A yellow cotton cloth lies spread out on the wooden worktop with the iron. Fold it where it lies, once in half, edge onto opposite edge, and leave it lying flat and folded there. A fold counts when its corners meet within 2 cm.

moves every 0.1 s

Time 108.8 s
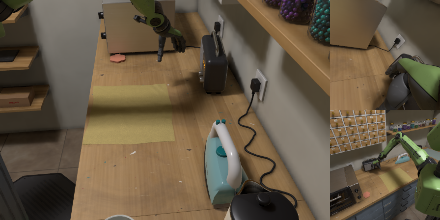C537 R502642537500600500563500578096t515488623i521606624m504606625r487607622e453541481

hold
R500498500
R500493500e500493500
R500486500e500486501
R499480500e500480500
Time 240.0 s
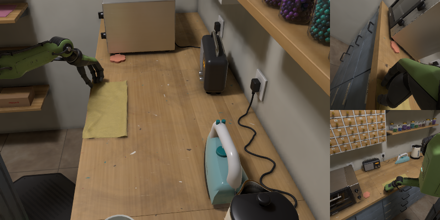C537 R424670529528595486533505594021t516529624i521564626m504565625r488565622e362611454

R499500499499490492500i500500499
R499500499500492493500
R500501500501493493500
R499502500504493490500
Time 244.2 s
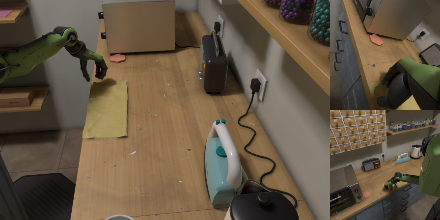C537 R425663529496600491572509569029t515525625i521569626m504569625r488570622e369612454

R505498500502513506500
R506498500501512505500
R505499500501507503500
R502500500
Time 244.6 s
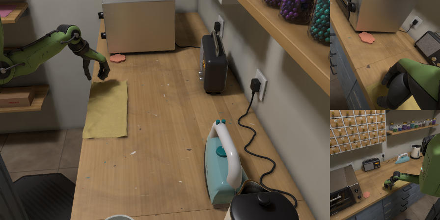C537 R427662529488599495581513557029t515525625i521569626m504569625r488570622e372613456

R500500500500500500500
hold
R500500499
R499500491499500499500
R498499481498500498500
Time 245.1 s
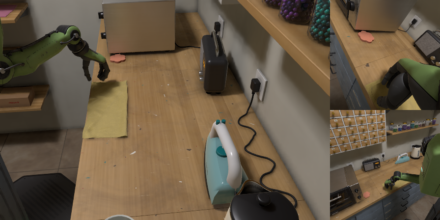C537 R427662526489599494581513557029t515525625i521569626m504569625r488570622e372612454

R497500468498501498500
R496501458498503498500
R496503452498505499500
R496504451499505499500
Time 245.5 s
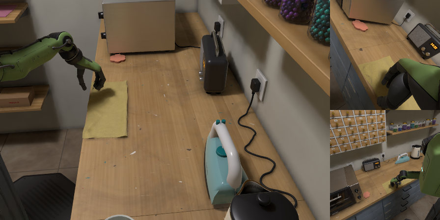C537 R425663508491599492584512552029t515525625i521569626m504569625r488570622e373604437

R497507454
R498510458500502500500
R499511466500502501500
R500511477
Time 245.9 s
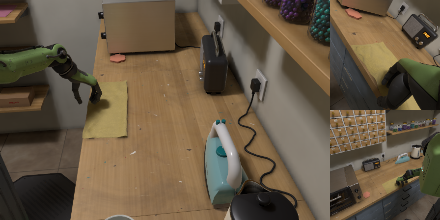C537 R424667491490599492586512550029t515525625i521569626m504569625r488570622e378591420

R499509489
R499506499501500500500
R498503508
R499501513500499500500
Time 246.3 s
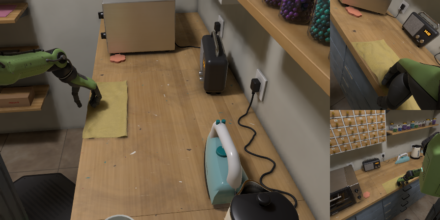C537 R424669492490599493586512550029t515525625i521569626m504569625r488570622e377591420

R499500515499498500500
R499500517
R499500518500499500500
R498500517500498500500
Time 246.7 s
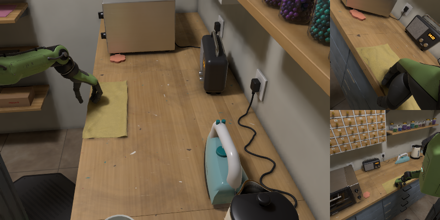C537 R423669499490599492585512552029t515525625i521569626m504569625r488570622e374597426

R498500517
R498500517500499500500
R498500517501498500500
R498500517501498500500
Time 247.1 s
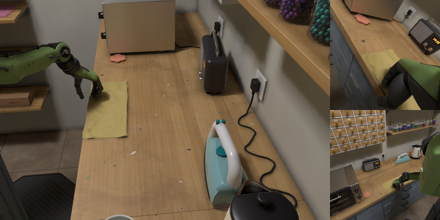C537 R423669506490599493583512554029t515525625i521569626m504569625r488570622e371602433

R498500517
R499499518501499501500
R499500518
R499500517501498501500
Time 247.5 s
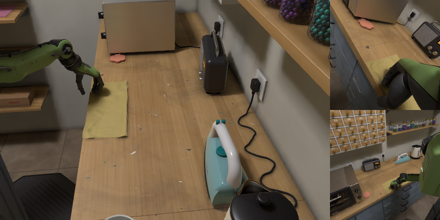C537 R422669514489599494582513556029t515525625i521569626m504569625r488570622e369606440

R498500516
R498500516501499501500
R499499516501499500500
R499499515501499500500
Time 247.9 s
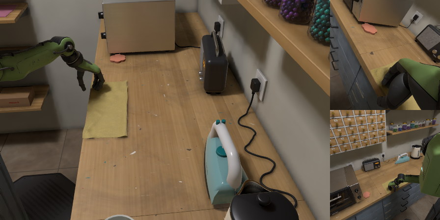C537 R422669521488599495581512558029t515525625i521569626m504569625r488570622e368609447

R499500514501499500500
R499500513501499501500
R499500511
R499500510501499500500
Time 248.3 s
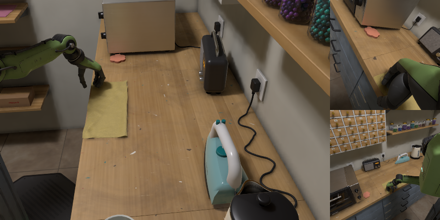C537 R421669526487599496580513559029t515525625i521569626m504569625r488570622e367611452

R499500509501499500500
R499500508
hold
R500500501500500500500
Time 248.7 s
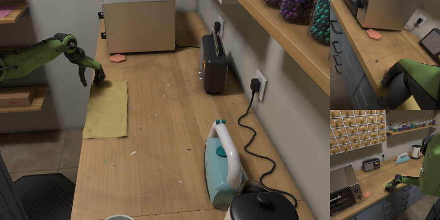C537 R421669528487599497579512560029t515525625i521569626m504569625r488570622e366612455

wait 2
R500498500
R500495501
R502491501
R505488500499501500500
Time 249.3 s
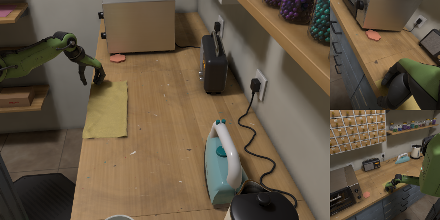C537 R422667528487599496579512560029t515525625i521569626m504569625r488570622e367612455

R513488500499502499500
R521489500498503498500
R527492500497504498500
R529496499496504498500
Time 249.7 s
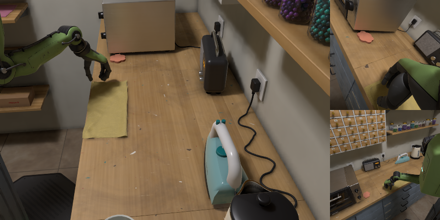C537 R429663528489599494582512556029t515525625i521569626m504569625r488570622e374612455

R526498500497503498500
R521499500497502498500
R513499500
hold
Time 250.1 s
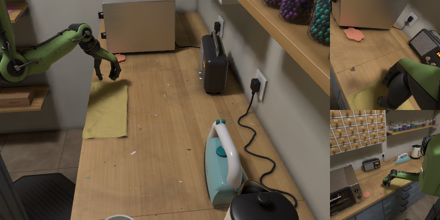C537 R439662528491599490584513553029t515525625i521569626m504569625r488570622e382613458

hold
hold
R510501500500502499500
R521503501499504499500
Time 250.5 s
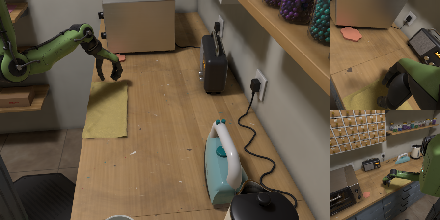C537 R441662528492599490585512551029t515525625i521569626m504569625r488570622e383613458

R527505501498504499500
R527506500498504499500
R522507499498504499500
R516508499
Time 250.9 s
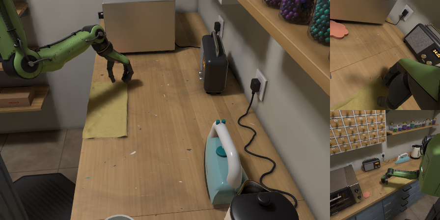C537 R452666528492599488588513546029t515525625i521569626m504569625r488570622e390612462

R509507499
R503506499
R500505500501500500500
R498504500
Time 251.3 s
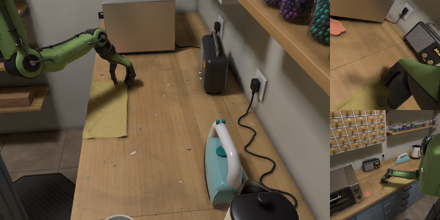C537 R453668528492599488588512545029t515525625i521569626m504569625r488570622e392612463

R496504499
R496503499501501501500
R496502500
R497501500
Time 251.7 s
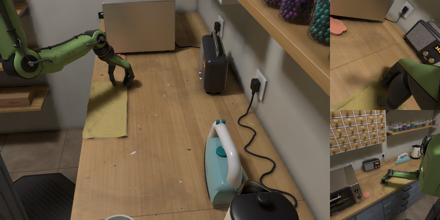C537 R451669528491599489589512545029t515525625i521569626m504569625r488570622e390612462

hold
hold
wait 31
R497500500500499500500
R493500500
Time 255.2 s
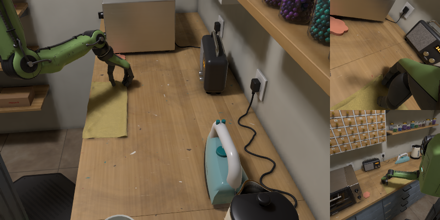C537 R450669528491599489588513546029t515525625i521569626m504569625r488570622e390612462

R490500501500499501500
R488499501500499502500
R486499501499498502500
R485500501499498502500
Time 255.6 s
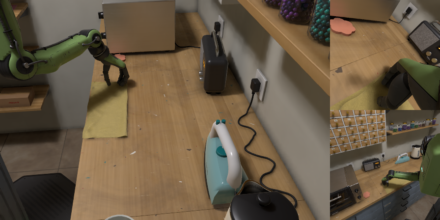C537 R445669528489599488587515547029t515525625i521569626m504569625r488570622e387613462

R485501501500498502500
R485500501500498502500
R484499501500498502500
R483500501500498503500
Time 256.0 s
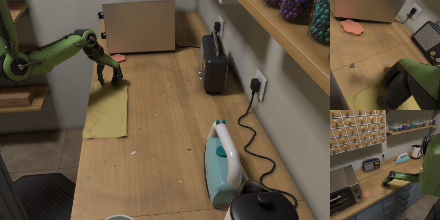C537 R438669528487598488585518550029t515525625i521569626m504569625r488570622e383613461

R484500501500498502500
R484500500501498502500
R483500500
R484500501502498501500
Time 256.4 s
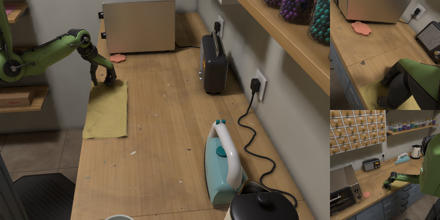C537 R432669528484598489583519552029t515525625i521569626m504569625r488570622e378614460

R485500501502498501500
R485500501502499501500
R487500501501499501500
R488500500501499501500
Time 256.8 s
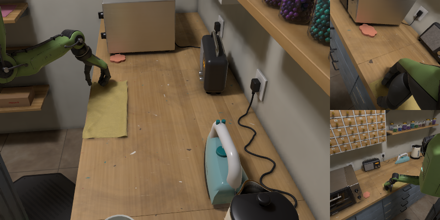C537 R426669529483598491582519555029t515525625i521569626m504569625r488570622e373613459

R489500500501499501500
R490500501501499501500
R492500501
R494500501501499500500
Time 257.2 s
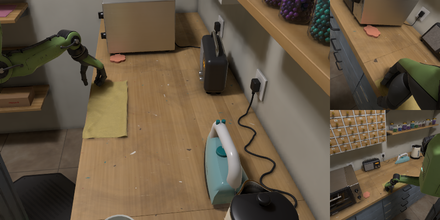C537 R422669529482598492581519556029t515525625i521569626m504569625r488570622e369613458

hold
hold
hold
R499500500501501500500
R497500501502502500500
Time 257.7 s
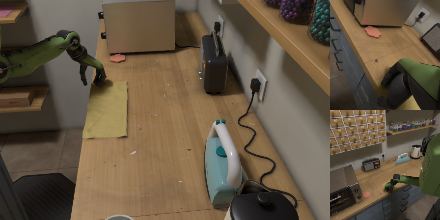C537 R421669529482598493581518556029t515525625i521569626m504569625r488570622e368613458

R497500501503503500500
R498500501502503501500
R499502500501502501500
R500503500
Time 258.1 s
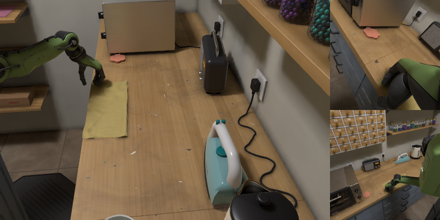C537 R420669529481598497583517554029t515525625i521569626m504569625r488570622e367613457

hold
hold
hold
hold
R500501500m500501501
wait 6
Ri500501500
Rm500502501
hold
hold
hold
Rm499502501
hold
hold
hold
Rm500503501
hold
hold
hold
hold
hold
Ri501500500m500503501
hold
hold
hold
Ri499500500
hold
hold
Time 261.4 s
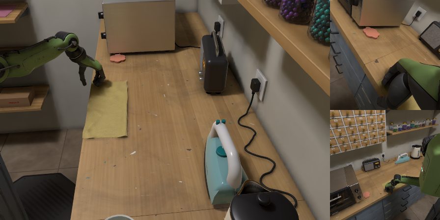C537 R421669529482598497583517554029t515525625i521569625m504569625r488570622e367613457

hold
hold
hold
hold
hold
hold
hold
hold
hold
hold
hold
Rm500504502
hold
hold
Rm500504501
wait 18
Rm499503502
hold
hold
hold
Rm500504501
hold
hold
hold
hold
hold
Rm500504501
hold
hold
hold
hold
hold
R500499500
R500496500500500500500
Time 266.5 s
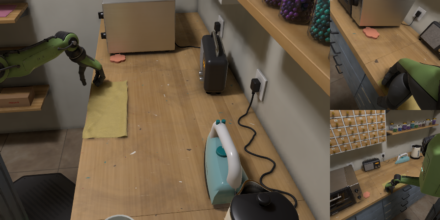C537 R421669529481598497583517554030t515525625i521569625m504571626r488570622e367613457

R501491501
R503486501501500498500m500498500
R510484500500500497500m500497499
R517486498499500496500m500497499
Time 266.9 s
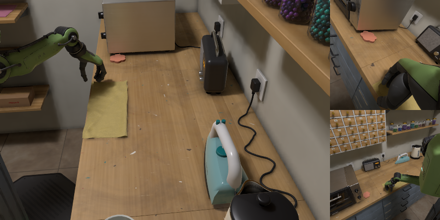C537 R424663529484599497583515554030t515525625i521569625m504570626r488570622e369613456

R525488499498500496500
R528492499497501496500
R526494499497501496500
R521495498496500497500
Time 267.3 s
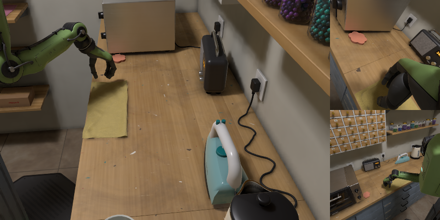C537 R435660529490599493584512552029t515525625i521569625m504569625r488570622e378613456

R511497499
R504499500
hold
hold
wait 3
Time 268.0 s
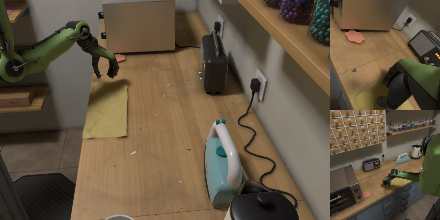C537 R437660528491599492584512552029t515525625i521569625m504569625r488570622e381613457

hold
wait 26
R499488503501500499500
R499475506503499498500
R499465510504499497500
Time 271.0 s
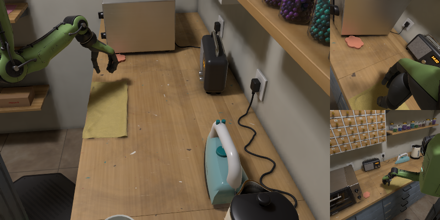C537 R436653530493600494584509553029t515525625i521569625m504569625r488570622e381613457

R498461511505499496500
R498464510505499497500
R498471508504499497500
R499484505
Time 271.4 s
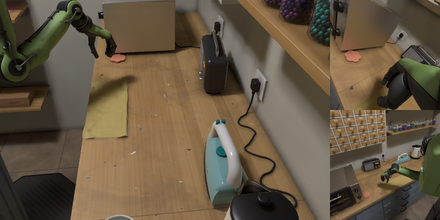C537 R436639534498600501584501555029t515525625i521569625m504569625r488570622e382613458

hold
hold
R500500500
hold
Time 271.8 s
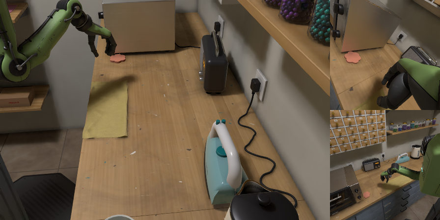C537 R436638534498600501584501555029t515525625i521569625m504569625r488570622e382613459

hold
hold
hold
hold
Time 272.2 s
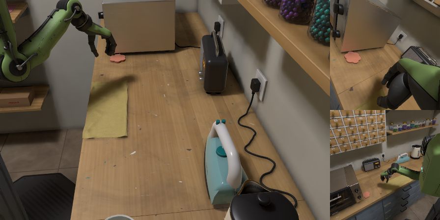C537 R436638534498600501584501555029t515525625i521569625m504569625r488570622e383613459

done
